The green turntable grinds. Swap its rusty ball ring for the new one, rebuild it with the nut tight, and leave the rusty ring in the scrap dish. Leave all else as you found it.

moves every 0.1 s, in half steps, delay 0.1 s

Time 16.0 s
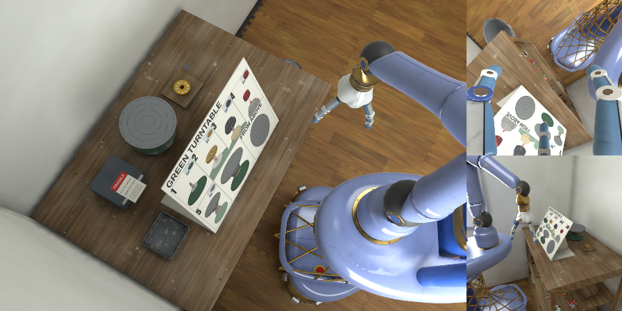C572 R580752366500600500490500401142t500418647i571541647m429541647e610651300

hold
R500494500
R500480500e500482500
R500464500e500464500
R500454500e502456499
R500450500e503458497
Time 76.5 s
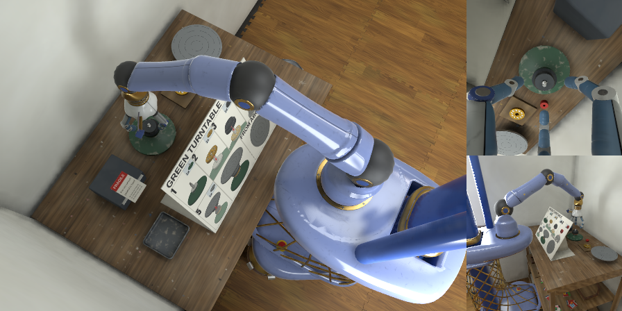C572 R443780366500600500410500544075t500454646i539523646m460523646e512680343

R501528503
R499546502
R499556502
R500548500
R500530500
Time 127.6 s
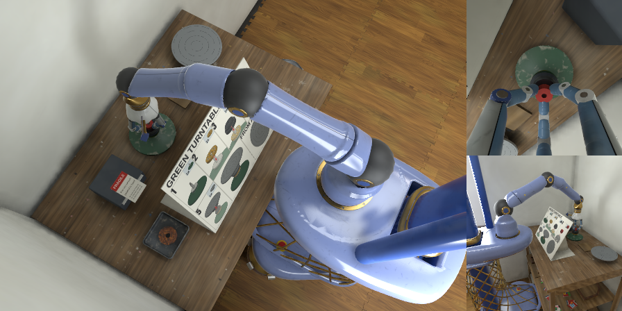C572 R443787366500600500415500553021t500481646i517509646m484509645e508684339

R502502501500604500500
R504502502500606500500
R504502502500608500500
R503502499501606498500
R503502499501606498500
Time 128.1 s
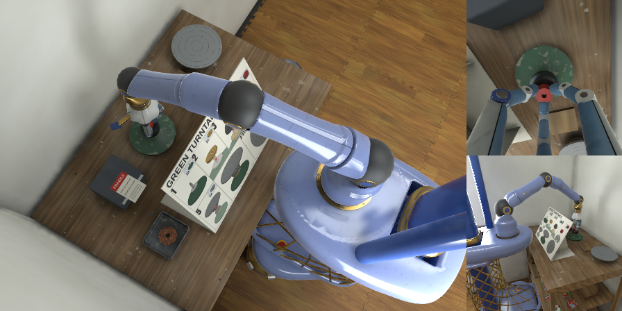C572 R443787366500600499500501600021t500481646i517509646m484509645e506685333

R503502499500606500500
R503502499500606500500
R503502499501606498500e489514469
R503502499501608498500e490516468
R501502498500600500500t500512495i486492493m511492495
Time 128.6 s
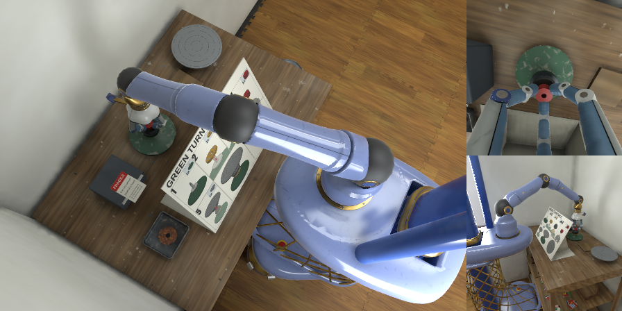C572 R443787366500600500585500553021t500481646i517509646m484508645e504688325

R501504498500576500500t500504499i495497498m504497499
R501504498501548498500t500499500i501500500m500501500
R501502498501522498500t500499500m499501500
R501504498500508500500t500498500i501501500m498501500
Rt500498500i501501500m498501500
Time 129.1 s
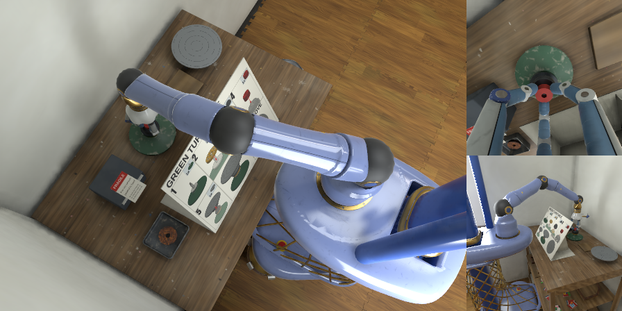C572 R443788366500600500600500505025t500479646i519509646m483510646e503690323

Ri502502500m498501500
R500498500t500499499
hold
R502498501500488500500t500499500i501501500m499501500
R500500500500470500500t500498501m498501501
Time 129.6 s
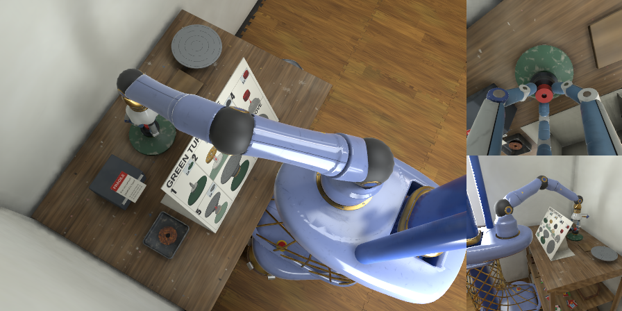C572 R443788366500600500600500506030t500477645i521511646m481511646e503690323

R500500500500444500500i501501501
R499498502500416500500m498501501
R501498503500398500500i501501500
R500500500500392500500m499501500
R500500500500392500500
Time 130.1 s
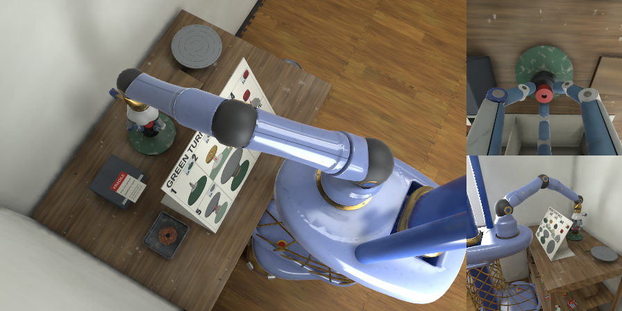C572 R443788366500600500571500570033t500475646i522512647m479512647e505687328

R500498500500392500500
R500498500500392500500
R500500500498392499500
R502500501500390500500
R500498500500390500500
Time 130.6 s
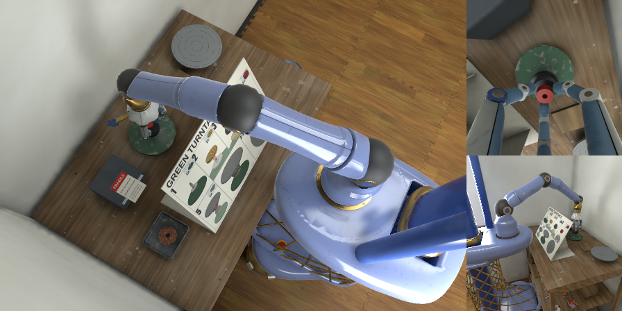C572 R443788366500600500475500597034t500475646i522512646m478513647e507685335

R500498500500392500500
R499500502498392499500
R501500503500390500500
R500498500500392500500
R500498500500390500500
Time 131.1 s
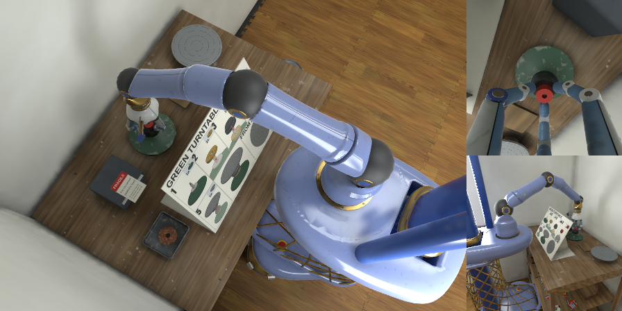C572 R443788366500600500404500528034t500475646i522512646m478513647e510684342

R500500500500392500500
R500500500500392500500
R500500500500390500500
R502500501500390500500
R502500501501390498500e507504517
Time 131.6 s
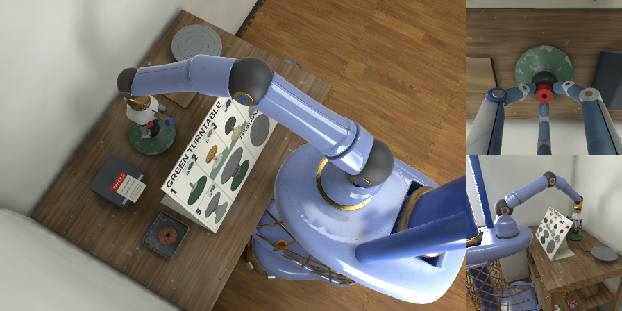C572 R443788366500600500428500431034t500475646i522512646m478513647e512684350

R500498500501390498500
R500500500500392500500
R502500501500392500500
R500500500500390500500
R498500499500408500500t500505500i496498500m504498500
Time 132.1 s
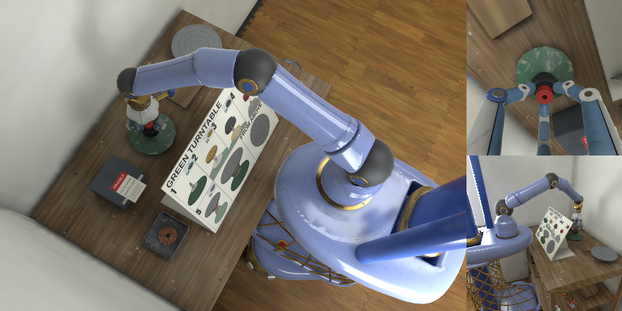C572 R444787367500600501523501403034t500475646i522512646m478513647e514686355

R500500500500438500500
R500498500500466500500t500505500m504498500
Rt500504500i496498500m504497500
R500500500500508500500i496498500m504498500
R501500498500528500500t500502499i498499499m503498498
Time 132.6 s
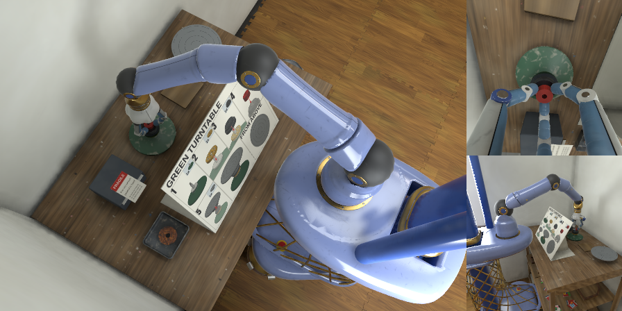C572 R443787367500600501560500420025t500481647i518510646m482511647e515687357

R501500498500556500500t500507497i492496496m509494495
R500500500500586500500t500512494i487493493m514491492
R500500500500604500500t500513494i486493493m515491492
R500498500500610500500t500514493i484492491m516490491
R500498500500608500500t500515493i482491490m517488490
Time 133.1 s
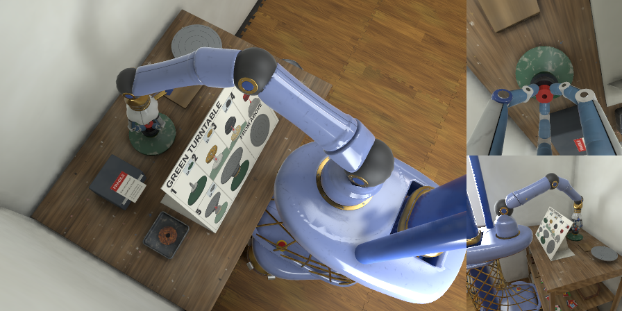C572 R443788366500600500493500400022t500482646i517509646m484510646e513685352

R500500500500610500500i481491489m518488489
R500500500500610500500
R500498500500610500500
R500498500500608500500
R500498500500608500500
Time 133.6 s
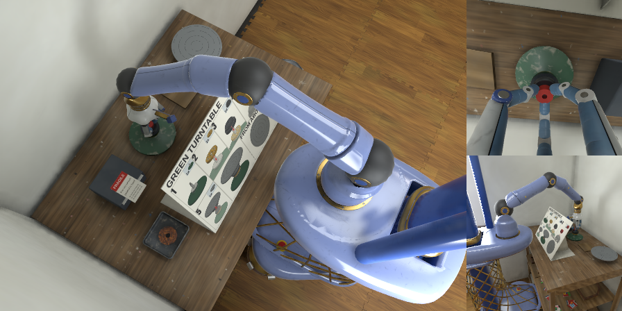C572 R443788366500600500410500457021t500482646i517509645m484510646e511684345

R500498500500608500500
R498498499500608500500
R498498499500608500500
R500498500502608501500
R500498500502610501500
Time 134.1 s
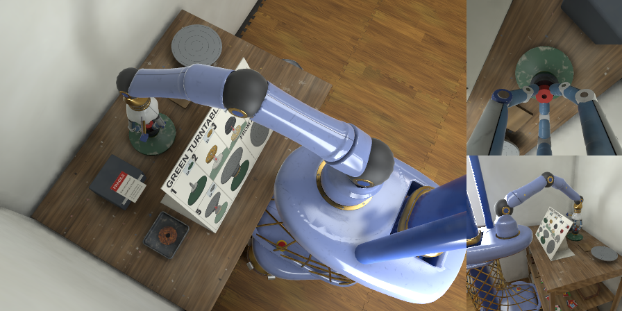C572 R443788366500600500417501555021t500482646i516509645m484510646e508684338

R499498502500608500500
R500498500500610500500t500515492i482491490m518487489
R500498500500608500500
R502498501500610500500
R502498501500608500500
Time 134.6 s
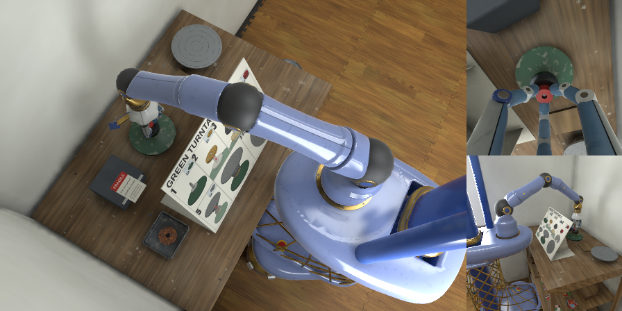C572 R443788366500600499506501600021t500482646i516509645m483510646e506686332

R502498501502608501500
R500498500502608501500
R500498500500610500500
R502498501500610500500
R502498501500592500500t500508497i491495496m509493496
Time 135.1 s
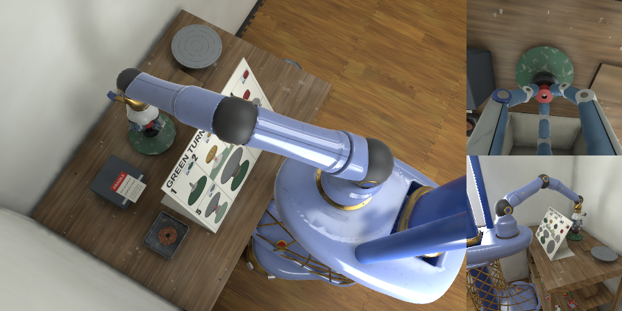C572 R443788366499600500589501545021t500482646i516509645m483509646e504689326

R503498499500562500500t500500501i500499500m501500500
R503498499501534498500t500499500i501501500m499501500
R502498501501514498500t500499500i501501500m499501500
Rt500499499i501502500m498501500
Rt500498499i502502500m498501500
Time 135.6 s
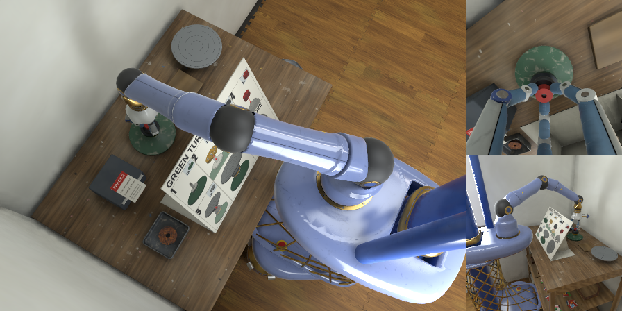C572 R443788366500600500600500505026t500479647i518510646m482511647e503690324

Rt500498499m497501500
Rt500498499
R500500500500496500500e498502495
R498500499500480500500t500499500i501501500e499502497
R498500499500458500500t500499501
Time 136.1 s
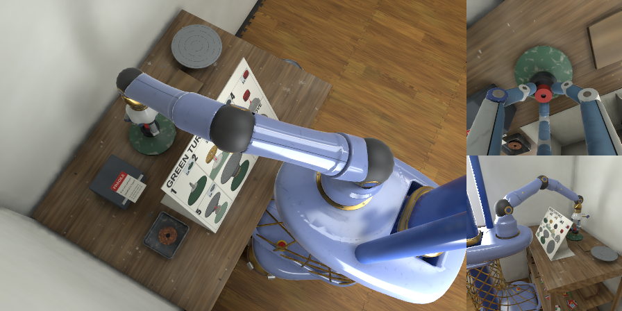C572 R443787366500600500600500508032t500476646i520511646m479512647e503690324

R500500500500430500500t500499501m499501500
R500500500500404500500i501501501
R500498500500394500500t500499500
R500498500500392500500
R500498500498390499500
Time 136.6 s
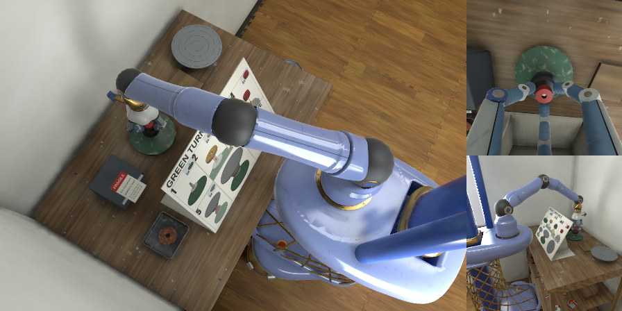C572 R443788366500600501564500577035t500475647i522513647m478513647e505687329

R500500500498390499500
R500500500500392500500
R500498500499392502500
R502498501498392499500
R502500501500392500500
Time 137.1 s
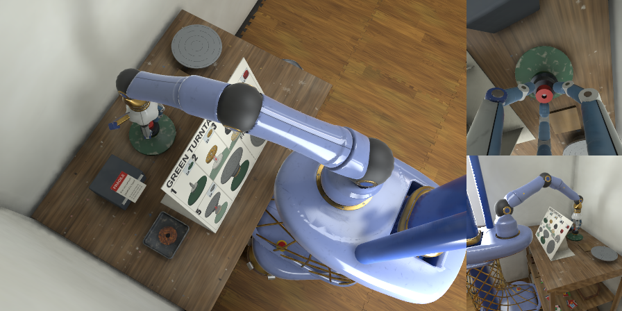C572 R443787366500600500465500594035t500474646i522513647m478513647e507685336

R500500500500390500500
R500498500500392500500
R500498500500392500500
R500500500500392500500
R500500500498390499500
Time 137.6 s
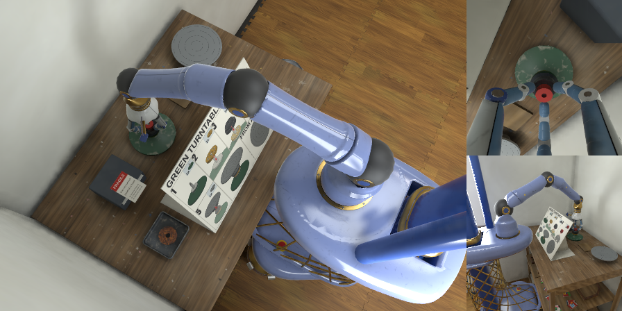C572 R443787366500600500402500517035t500474646i522513647m478513647e510684343

R500500500500392500500
R500500500500392500500
R501500498500390500500
R500500500500390500500
R500500500500390500500
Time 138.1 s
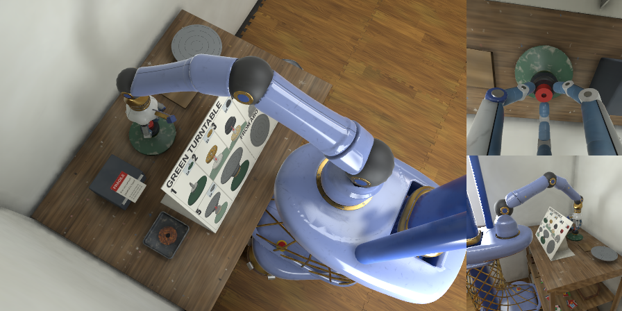C572 R443787366500600500428500431035t500474646i522513647m478513647e512684349

R500500500500394500500
R500498500500392500500
R502498501500390500500
R500498500500396500500t500502500i497498500m502498500
R500500500500424500500t500505500i495497500m504497500
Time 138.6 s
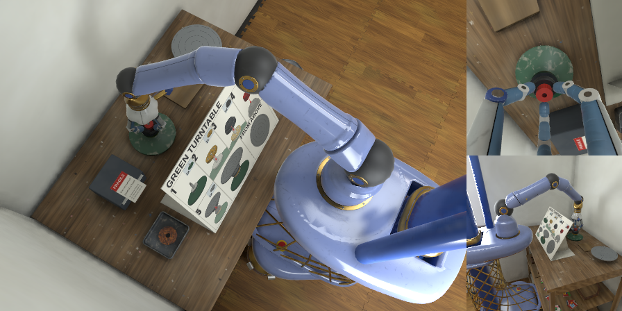C572 R443787366500600500533500406035t500474646i522513647m478513647e515687357

R500500500500452500500m504497500
R502498501500478500500t500505500i495497500m505498500
R500498500500498500500t500505500m504498500
R500498500500520500500t500503499i494497497m505498498
R500500500500542500500t500507496i489493493m510494494
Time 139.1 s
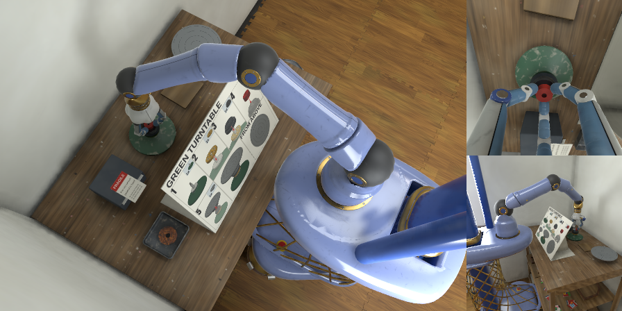C572 R443787366500600500558500419024t500480647i518510648m482510647e515687358

R501500498500570500500t500510495i485491491m514491492
R502498501502596501500t500510495i484492492e492486473
R500498500502608501500t500512495i483492491m515491492e490488468
R500498500500608500500t500513493i481490489m517490490e490492472
R500498500500610500500t500514493i480490489m518489489
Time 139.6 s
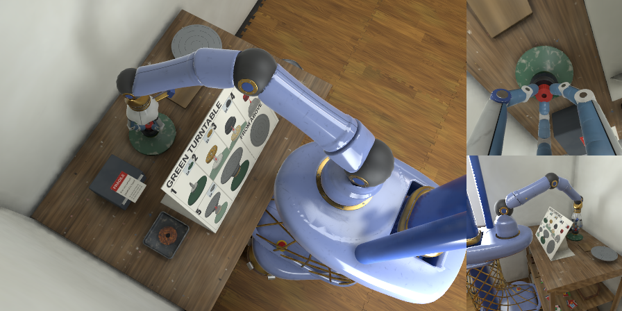C572 R443787366500600501482501402022t500481646i516509646m484509646e513685351

R502498501500610500500
R502498501500608500500
R500498500500608500500
R500498500500608500500
R502498501500608500500
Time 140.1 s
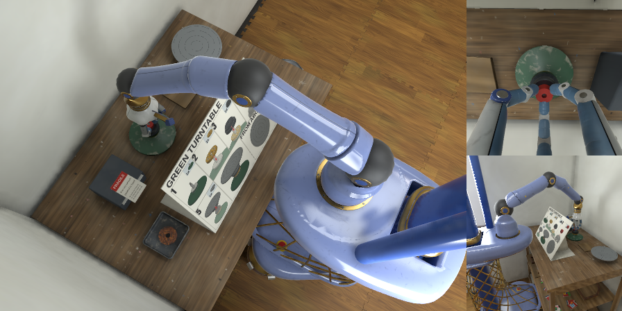C572 R443788366500600500406500466021t500481646i516509646m484509646e510684344

R502498501500608500500
R500498500500610500500
R500498500500610500500
R502498501500608500500
R502498501500610500500
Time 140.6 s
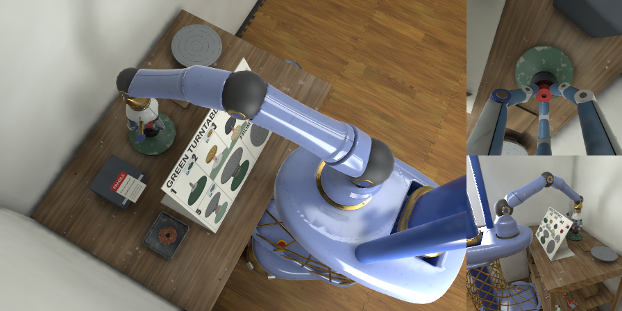C572 R443788366500600500423500563021t500481646i516509646m484509646e508684338

R502498501500610500500
R500498500500608500500
R500498500500608500500
R500498500500608500500
R500498500501608498500
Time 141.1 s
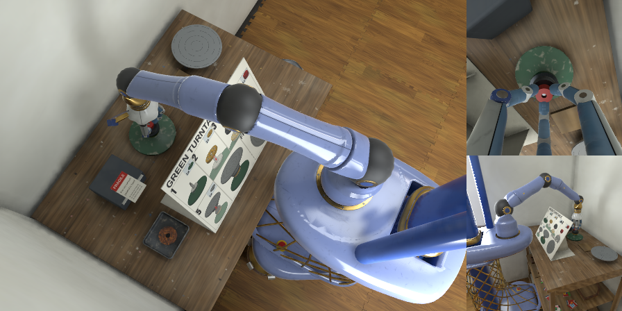C572 R443788366500600499517501599021t500481646i516509646m484509646e506686331

R500498500503608499500
R500498500502610501500
R500498500500608500500
R500498500500602500500t500511495i485492492m514492492
R500498500500580500500t500504499i495497498m505497498
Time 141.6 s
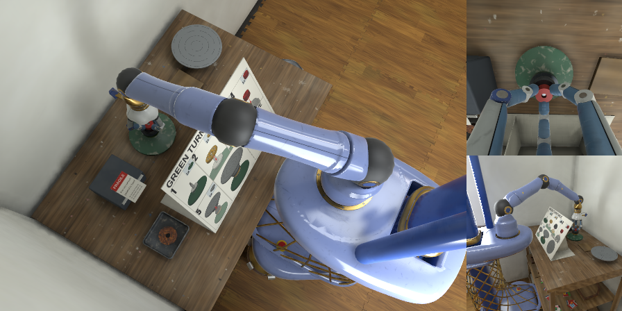C572 R443788366500600500593500537021t500481646i516509646m483509646e504689325

R501498498500550500500t500499500i501500500m499500500
R500498500500522500500t500499500i501501500m499500500
Rt500498500i501501500m498500500
Rt500498499i501501499m498501499
Rt500497499i502502499m498501499
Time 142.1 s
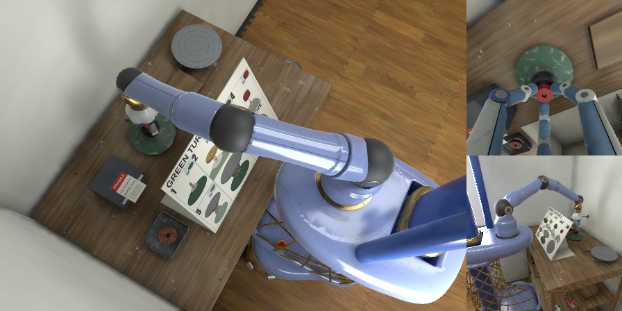C572 R443787366500600500600500505027t500478646i518511647m481511646e503690324

Rt500498500
R503500499500494500500i503502500m498501500
R502500501500478500500t500499501m498501501
R500498500500454500500t500499501
R500498500500424500500t500499501m499501501
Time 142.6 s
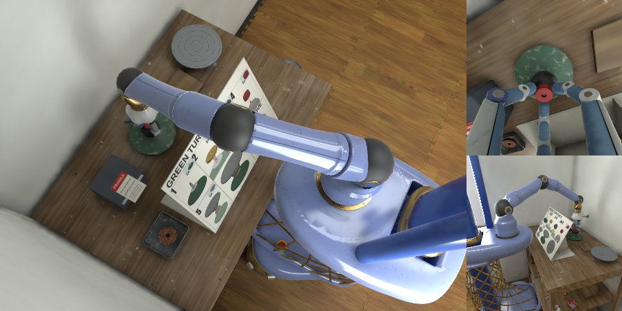C572 R443787366500600500597500523033t500476646i521513646m478512646e504689325

R500498500500400500500t500499500
R502500501500392500500e506492514
R500500500500392500500
R500500500500392500500
R500500500500390500500
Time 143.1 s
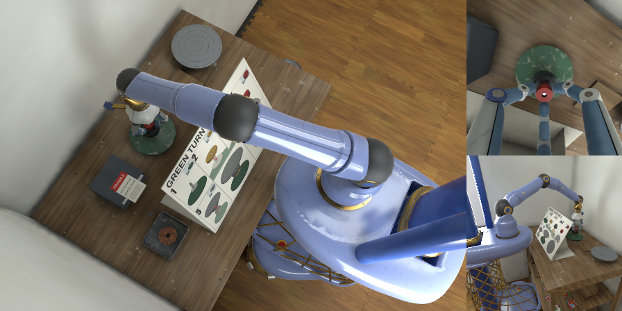C572 R443787366500600500533500594034t500475646i522513646m478513647e505686330

R500500500500390500500
R500498500500392500500
R500500500498394499500
R502500501498392499500
R500500500500392500500
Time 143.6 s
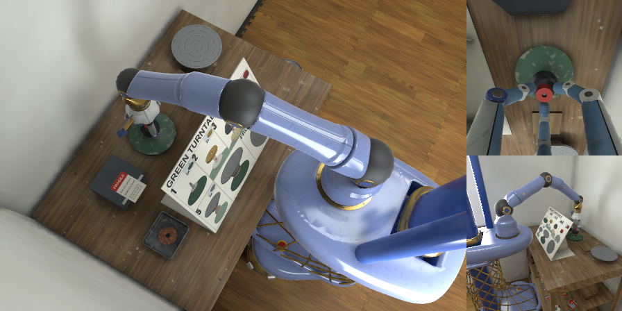C572 R443788366500600500435500576034t500475646i522513646m478513647e508685337

R500500500500390500500
R500500500500390500500
R502500501500392500500
R502498501500390500500
R500498500498392499500
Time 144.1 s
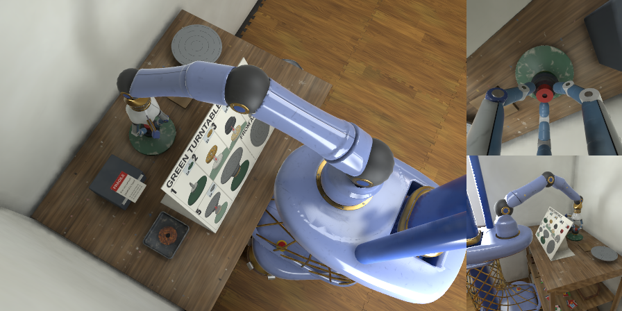C572 R444788366500600500400500492034t500475646i522513646m478513647e510684343

R500498500498394499500
R500500500500392500500
R500500500500390500500
R500500500500390500500
R500500500500394500500
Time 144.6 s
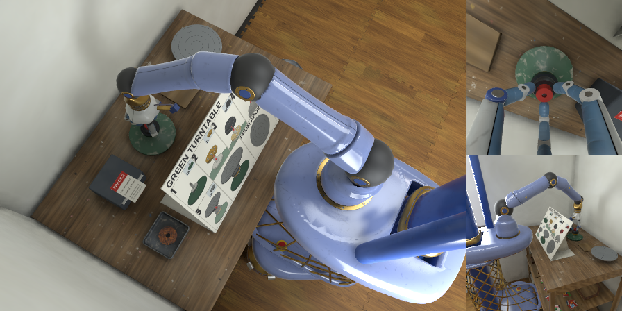C572 R443787366500600500466500406034t500475646i522513646m478513647e513685351

R500500500500392500500
R500500500500390500500
R502498501500400500500t500503500i498498500m503498500
R500498500500428500500t500504500i497498500m504497500
R500500500500458500500t500504500m504497500
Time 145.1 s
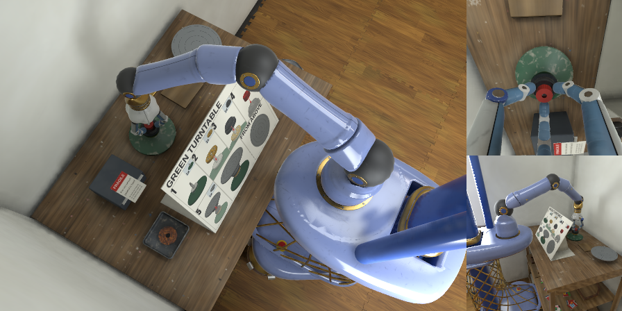C572 R443787366500600500554500416030t500477646i520512646m480511647e515687357

R500500500500482500500t500504500i496498500m505498500
R500500500499500502500t500504500m502499500
R500500500499524502500t500504500i496498500m500500499
R500500500500548500500t500503498i496498498m506497497
R500500500501578498500t500508496i489494494m513492493
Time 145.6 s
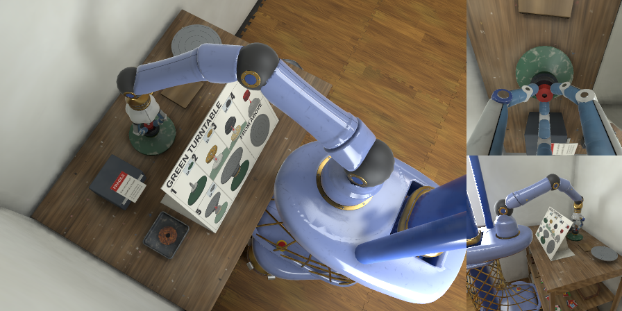C572 R443787367500600500545500411024t500481647i518510647m482511647e515687357

R500500500500600500500t500512494i485492491m518489491
R500500500500606500500t500513494i483491491m518488490
R500498500500608500500t500514493i481491489m519488489
R500498500500608500500t500514493
R500498500500608500500m519488489
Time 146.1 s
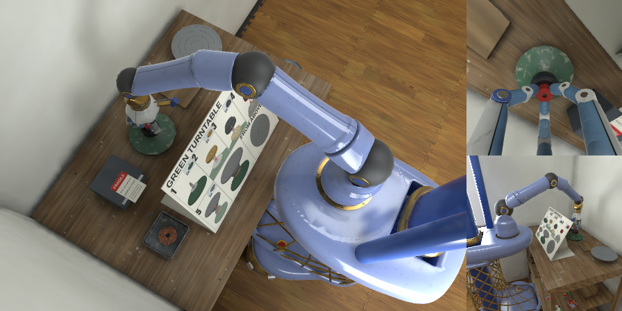C572 R443788366500600500449500414021t500482646i517509645m484510646e512685350

R500498500500610500500
R500498500500610500500
R500498500500608500500
R501498498500606500500
R501498498500608500500
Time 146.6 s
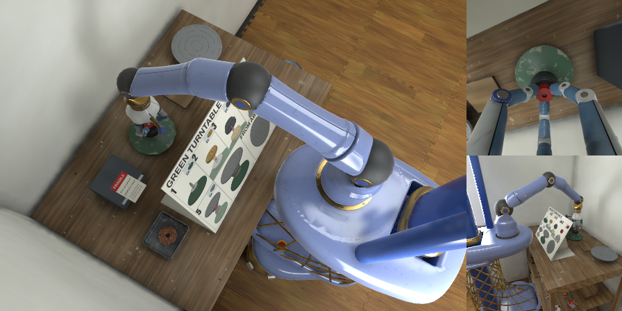C572 R443788366500600500400500500021t500482646i517509645m484510646e510684343

R502498501500608500500
R502498501500608500500
R500500500500610500500
R500500500500608500500i480492489m518487489
R502498501500610500500
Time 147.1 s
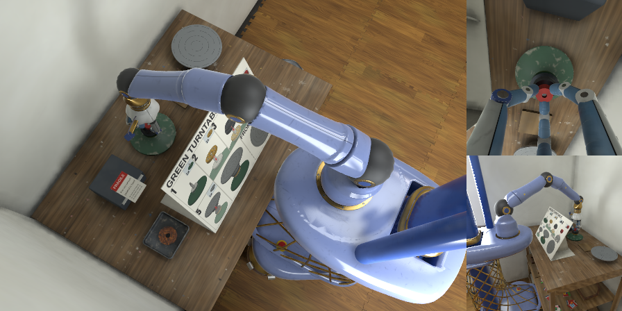C572 R443788366500600500450500587021t500482646i517509645m484509646e507685336

R502498501500608500500
R502500501500610500500
R502500501500608500500e490510468
R500500500500610500500e490512468
R502500501501610498500
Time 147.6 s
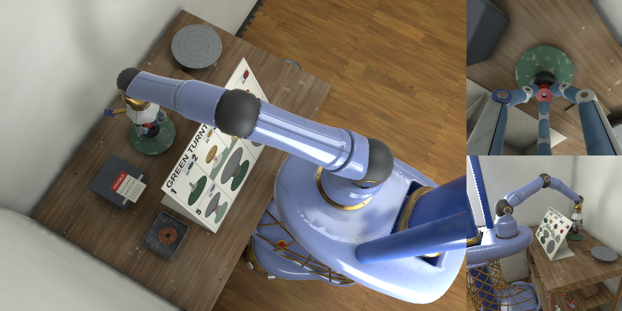C572 R443788366500600499550501587021t500482646i516510645m483509646e505687329

R502500501501608498500
R502500501502608501500t500515493i482491490m519489489
R500500500502600501500t500510496i488494494m513493494
R500500500500572500500t500502499i497499499m503498499
R500500500500542500500t500499500i500501500m499500500
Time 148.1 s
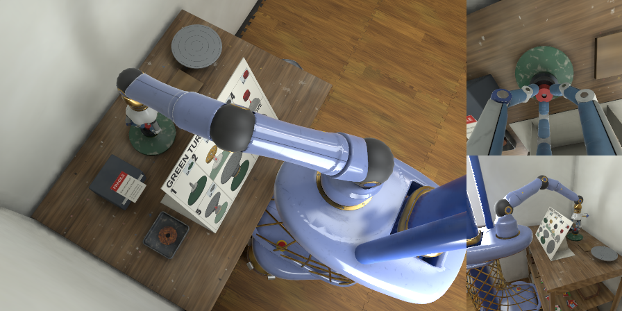C572 R443788366499600500599501514022t500481646i517510645m483509646e503690324

R502500501500520500500t500498500i501501500
Rt500498500i501501500m499500500
R500500500t500498500i502501500m498501500
Rt500498500i502502500m497501500
Ri501501500
R500500500500492500500t500498500i501501500m498501500
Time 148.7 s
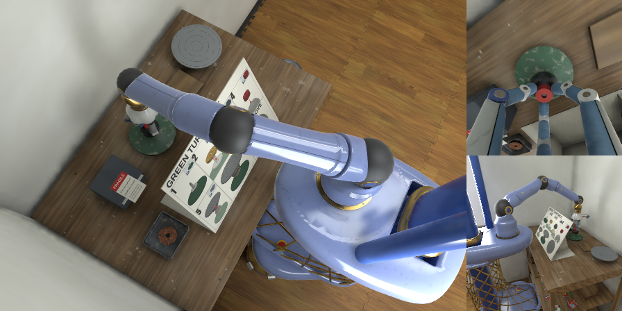C572 R443788366500600500600501505030t500477646i519512646m479511646e503690323

R500498500500474500500i502501500m499502500
R500498500500450500500t500498500i502501501
R500500500500422500500
R500500500500404500500
R500498500500396500500i501500500
